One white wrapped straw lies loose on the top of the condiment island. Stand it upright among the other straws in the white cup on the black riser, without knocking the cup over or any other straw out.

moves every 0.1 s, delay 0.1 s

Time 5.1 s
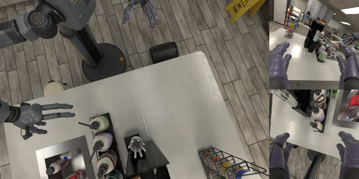C581 R409677241538592487417528453151t522413676i522587676m478587676r478413676e310651317 L509681375508515401410459487151t522588676i522412676m478412676r478588676e454740503

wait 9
R501500501t500501500i500499500m500499500r500501500
R509500503499500500500t500509500i500491500m500491500r500509500
R518500506498501500500t500512500i500488500m500488500r500512500
R529501511497502500500t500511500i500489500m500489500r500511500
R538502514496502501500t500508499i500490499m500490499r500510499
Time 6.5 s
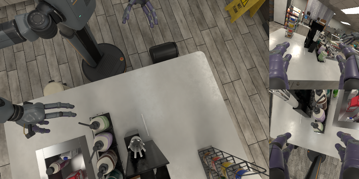C581 R414677243538591485416527453135t522423676i522577676m478577676r478423676e311650315 L509681375508515401410459486151t522588676i522412676m478412676r478588676e454740503

R548504517495502501500t500505500i500489500m500489500r500511500
R555507519494503500500t500505500i500489500m500489500r500511500
R557510519493503500500t500506500i500488500m500488500r500512500e523498468
R557512519493503500500t500508500i500489500m500489500r500511500
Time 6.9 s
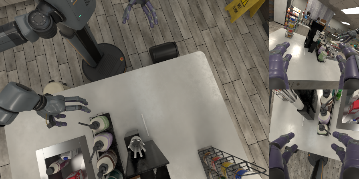C581 R436679250536590477414522454116t522430676i522565676m478565676r478435676e319647303 L509681375508515401410459486151t522588676i522412676m478412676r478588676e454740503

R556516518494503500500t500508500i500489500m500489500r500511500
R555521516494503500500t500508500i500488500m500488500r500512500
R553526514493502500500t500508500i500488498m500488498r500512498
R551529513493502500500t500509500i500488493m500488493r500512493
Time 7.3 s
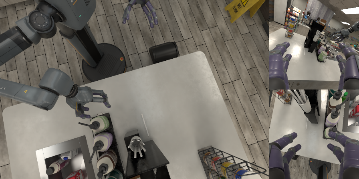C581 R460687257534588467412517457092t522440676i522551676m478551676r478449676e337651285 L509681375508515401410459486151t522588676i522412676m478412676r478588676e454740503

R549534511493503500500t500510500i500488486m500488486r500512486
R546539508493503500500t500509500i500488482m500488482r500512482
R543543504493503501500t500511493i500489487m500489487r500511487
R540546502493503501500t500512487i500490493m500490493r500510493
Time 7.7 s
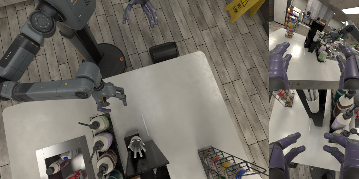C581 R481703261531585457410513459064t522452676i522534660m478534660r478466660e359666273 L509681375508515401410459486151t522588676i522412676m478412676r478588676e454740503

R536549499493503500500t500512483i500490498m500490498r500510498e540528490
R533550496493503500500t500512486i500494499m500494499r500506499e535525494
R530551492493503500500t500510492i500495500m500495500r500505500
R527554490493503501500t500508497i500497500m500497500r500503500
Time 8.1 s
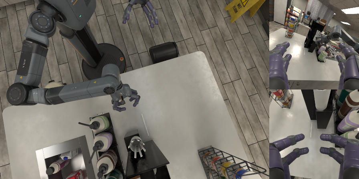C581 R496723260528581448408508462038t522468658i522525656m478525656r478475656e376678270 L509681375508515401410459486151t522588676i522412676m478412676r478588676e454740503

R525555487493503501500t500506499
R523555485493503500500t500505500
R520556483492503500500r500501499
R518556482492502501500t500504499i500496498m500496498r500504498
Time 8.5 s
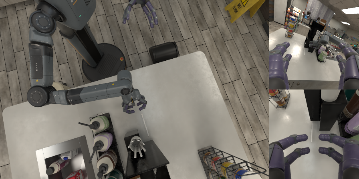C581 R508747254525576439406504467027t522476656i522522656m478522656r478478656e389690272 L509681375508515401410459486151t522588676i522412676m478412676r478588676e454740503

R516556482493502501500t500502500i500500499m500500499r500500499
R514557481494502500500i500501500m500501500r500499501
R511558480496501500500i500502501m500502501r500498501
R509556480
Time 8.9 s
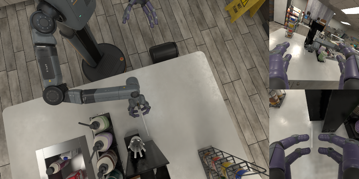C581 R515771247522570432405500470024t522478656i522521655m478521655r478479656e399700276 L509681375508515401410459486151t522588676i522412676m478412676r478588676e454740503

R506550482
R504542485e515509507
R502533489e514501503
R501522491e512497501
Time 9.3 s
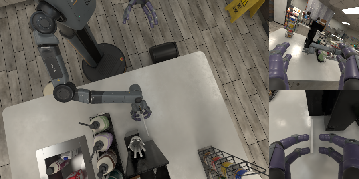C581 R518792240521570432405500470025t522478656i522522656m478522656r478478656e406705280 L509681374508515401410459486151t522588676i522412676m478412676r478588676e454740503

R499511494e506497500
R499503498
hold
hold
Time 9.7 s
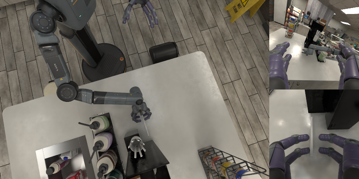C581 R518796238522569431405500470025t522478656i522522656m478522656r478478656e408704280 L509681375508515401410459487151t522588676i522412676m478412676r478588676e454740503

R500501500
R502502501
R503503502e505499500
R503503502e507497500
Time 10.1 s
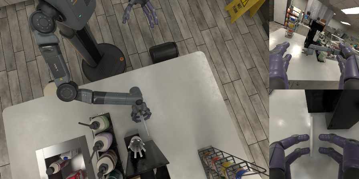C581 R519797239522570432405500470025t522478656i522522656m478522656r478478656e409704280 L509681375508515401410459487151t522588676i522412676m478412676r478588676e454740503

R504503502e507498501
R504503503e506499501
R503504503e505499501
R501504501
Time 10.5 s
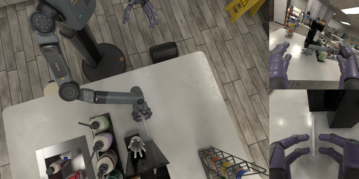C581 R520798240522569431405500470025t522478656i522522656m478522656r478478656e411703280 L509681375508515401410459487151t522588676i522412676m478412676r478588676e454740503

R501504500
R500506500
R500506500e504497500
R499505500e505495499
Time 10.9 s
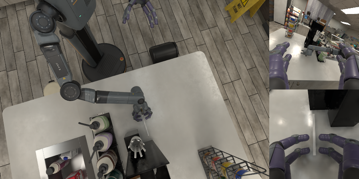C581 R521801240522570432405500470025t522478656i522522656m478522656r478478656e413703281 L509681375508515401410459487151t522588676i522412676m478412676r478588676e454740503

R500504500e504496499
R500506501
R500500500
hold
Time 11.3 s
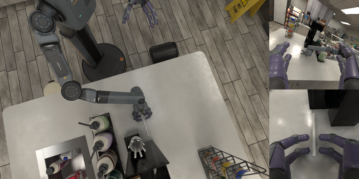C581 R521801240522569431405500470025t522478656i522522656m478522655r478478655e414702281 L509681375508515401410459487151t522588676i522412676m478412676r478588676e454740503

hold
hold
hold
hold
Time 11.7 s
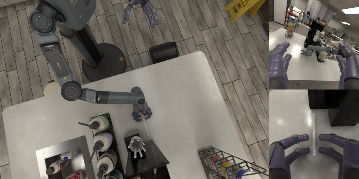C581 R521801240522570432405500470025t522478656i522522656m478522656r478478656e414702281 L509681375508515401410459487151t522588676i522412676m478412676r478588676e454740503

Rt500502500i500499500
R499500501t500506500i500495500m500495500r500505500
hold
Ri500495500m500495500
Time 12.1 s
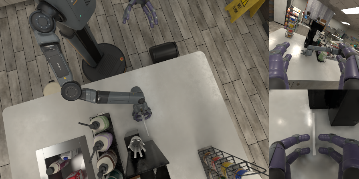C581 R521801240522570432405500470019t522482656i522520656m478520656r478480656e414702280 L509681375508515401410459487151t522588676i522412676m478412676r478588676e454740503

Rt500503500i500495500m500495500r500505500
Ri500495500m500495500r500505500
Rt500503500i500495500m500495500
Rt500503500i500495500m500495500r500505500
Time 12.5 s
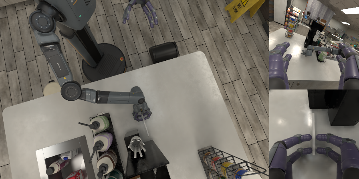C581 R521801240522570432405500470008t522486656i522513656m478514656r478486656e413702280 L509681375508515401410459487151t522588676i522412676m478412676r478588676e454740503

Rt500504500i500495500m500495500r500505500
Rt500504500i500495500m500500501r500500501
Rt500504500i500495500m500501500r500499500
R500502499t500504499
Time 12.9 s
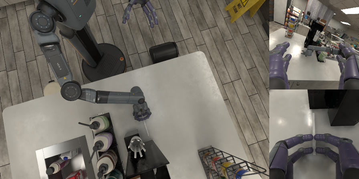C581 R520801240522570432405500470000t522490656i522508656m478512657r478487657e413702280 L509681375508515401410459487151t522588676i522412676m478412676r478588676e454740503

R500503499t500500499i500499499m500497499r500503499
R500503500t500501498i500497497m500494498r500506498
Rt500502498i500496497m500494498r500506498
Rt500502498r500506497
Rm500494497
hold
R500500500
R501494499
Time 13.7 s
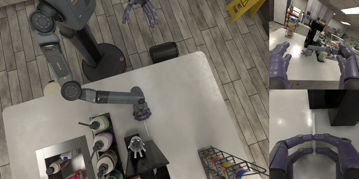C581 R521801240522570432405500470000t522491655i522506655m478512656r478488656e414702281 L509681375508515401410459487151t522588676i522412676m478412676r478588676e454740503

R501484500
R501474502500500499500
R501465505501504494500
R502456507502509488500
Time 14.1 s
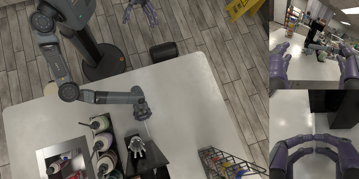C581 R521791241523569432404504472000t522491655i522506655m478512656r478488656e410698278 L509681375508515401410459487151t522588676i522412676m478412676r478588676e454740503

R504449511504512483500
R505445514506513480500
R506442516506514478500
R505441518507514478500
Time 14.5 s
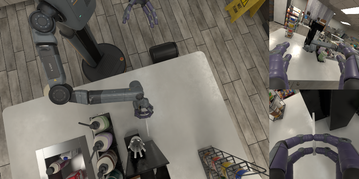C581 R523767247530567432406534491000t522491655i522506655m478512656r478488656e402693274 L509681374508515401410459487151t522588676i522412676m478412676r478588676e454740503

R504441519508514478500
R503440518508514478500
R501440516508514479500
R498440514509514479500e489485495
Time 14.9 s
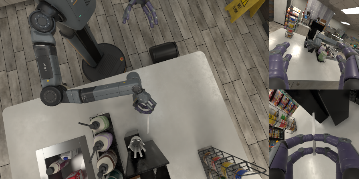C581 R524741255538564433423562515000t522491655i522506655m478512656r478488656e396688272 L509681375508515401410459487151t522588676i522412676m478412676r478588676e454740503

R494439510510514479500
R491438507511513478500
R487439502512513479500
R484440498512512479500
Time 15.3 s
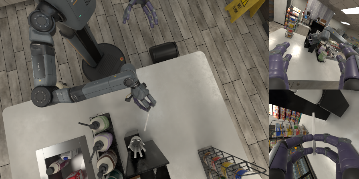C581 R522718258545562435447577537000t522491655i522506655m478512656r478488656e391683270 L509681375508515401410459487151t522588676i522412676m478412676r478588676e454740503

R482441494512512479500
R480442491513512480500
R479442488514512480500
R478443485514511480500
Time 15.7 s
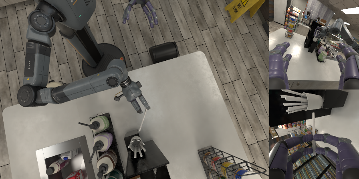C581 R512689254553559438485578561000t522491655i522506655m478512656r478488656e377674269 L509681375508515401410459487151t522588676i522412676m478412676r478588676e454740503

R476445482514511480500
R475446480515511480500
R476447477516511481500
R477448473516510481500
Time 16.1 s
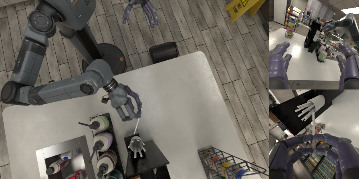C581 R502665246559556442518561577000t522491655i522506655m478512656r478488656e365666271 L509681375508515401410459487151t522588676i522412676m478412676r478588676e454740503

R479451467516510481500
R482455461517510482500
R489468454517509482500
R498484446517509482500
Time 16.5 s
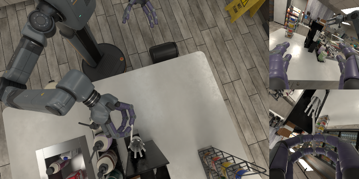C581 R495646230566553447543531585000t522491655i522506655m478512656r478488656e359663273 L509681375508515401410459487151t522588676i522412676m478412676r478588676e454740503

R504509449516509484500
R508536461515508486500
R506550477510505490500
R502552491
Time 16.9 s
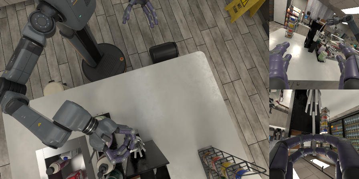C581 R498657212571551451556502583000t522491655i522506655m478512656r478488656e357663274 L509681374508515401410459486151t522588676i522412676m478412676r478588676e454740503

R499545499
R499538502
R500525501
R501512500
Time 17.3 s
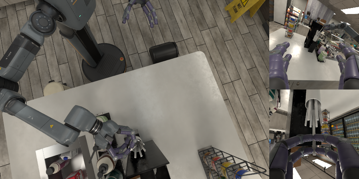C581 R497672212571550451556502583000t522491655i522506655m478512656r478488656e352660276 L509681375508515401410459487151t522588676i522412676m478412676r478588676e454740503

hold
hold
hold
hold
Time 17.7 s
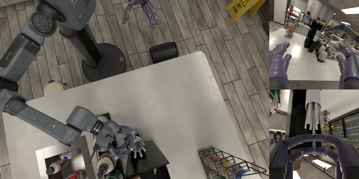C581 R498674212571550451556502583000t522491655i522506655m478512656r478488656e351659276 L509681375508515401410459487151t522588676i522412676m478412676r478588676e454740503

hold
hold
hold
hold
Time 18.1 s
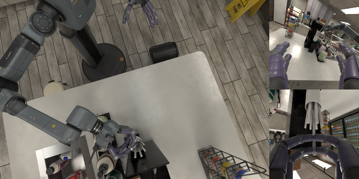C581 R498674212571550451556502583000t522491655i522506655m478512656r478488656e351659276 L509681374508515401410459487151t522588676i522412676m478412676r478588676e454740503

R500499501
hold
hold
hold
R497507501500500499500
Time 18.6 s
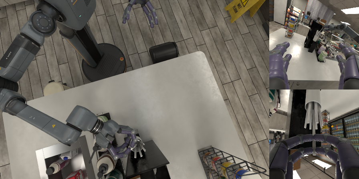C581 R498674212571550451556502583000t522491655i522506655m478512656r478488656e351659276 L509681375508515401410459487151t522588676i522412676m478412676r478588676e454740503

R494514501e491495504
R493519502500499498500e489494506
R494522501499499497500
R495527501499499497500
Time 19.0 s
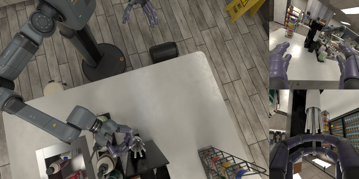C581 R495681212573548451555501583000t522491655i522506655m478512656r478488656e347656278 L509681375508515401410459487151t522588676i522412676m478412676r478588676e454740503

R497527501500499497500
R498527500500499498500
R499526501
R499523501
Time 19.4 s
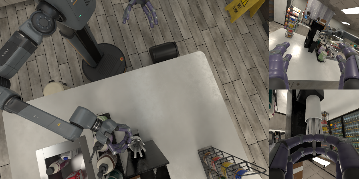C581 R494693213575545452554499584000t522491655i522506655m478512656r478488656e345655279 L509681375508515401410459487151t522588676i522412676m478412676r478588676e454740503

R499519501
R500515500
R500511500
R500506500
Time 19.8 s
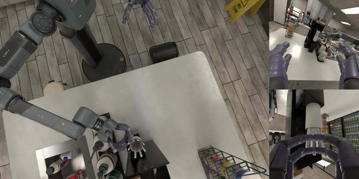C581 R494700213575545452554499584000t522491655i522506655m478512656r478488656e345655279 L509681375508515401410459487151t522588676i522412676m478412676r478588676e454740503

hold
hold
hold
hold
